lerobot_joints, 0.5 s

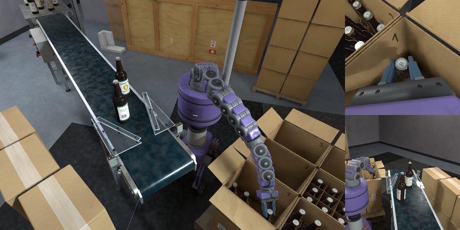R joints -34 34 -14 7 -63 8 -104, 537 633 721, 53 40 -75, 60 -80 0, 32. Torso joints 109. Base. Camera 1191 403 1875, -64 -34 -69, -47 88 0
{"j1.pos": -34.1, "j2.pos": 33.9, "j3.pos": -14.2, "j4.pos": 7.1, "j5.pos": -62.8, "j6.pos": 7.8, "j7.pos": -103.6, "grip.pos": 34, "t1.pos": 109.4, "forward.pos": 0.0, "left.pos": 0.0, "turn_left.pos": 0.0}

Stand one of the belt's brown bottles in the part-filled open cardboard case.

{"j1.pos": -36.3, "j2.pos": 33.9, "j3.pos": -12.8, "j4.pos": 7.3, "j5.pos": -65.1, "j6.pos": 7.4, "j7.pos": -101.2, "grip.pos": 0, "t1.pos": 109.1, "forward.pos": -0.1, "left.pos": 0.2, "turn_left.pos": 0.0}
